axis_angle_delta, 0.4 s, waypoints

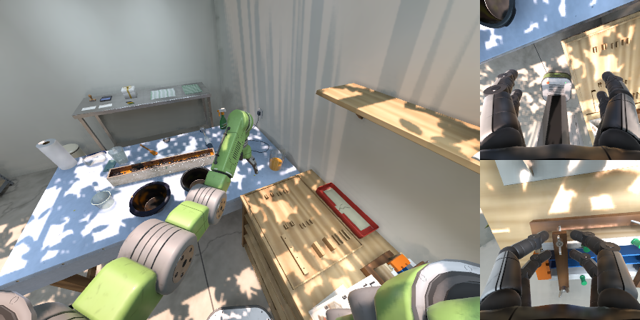R 11 -667 151, 0 0 -100, 95 30 0, 31, tips 19 -24 146, 18 24 147, -18 24 147, -18 -23 147. L 635 -38 300, 0 0 -100, 0 -100 0, 126, tips 18 74 147, 18 -74 147, -18 -74 147, -18 74 147. Base. Camera 116 -8 850, 73 -4 -68, -6 -100 0

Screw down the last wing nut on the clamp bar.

right position: -0.1 0.0 0.1; rotation: 0.00 -0.01 1.00 26.2; gripper: 3.2; thumb: 0.0 0.0 0.0; index: 0.0 0.0 0.0; middle: 0.0 0.0 0.0; ring: 0.0 0.0 0.0
left position: 0.0 0.0 0.0; rotation: -0.72 -0.70 0.01 0.1
base: 0.0 0.0 0.0
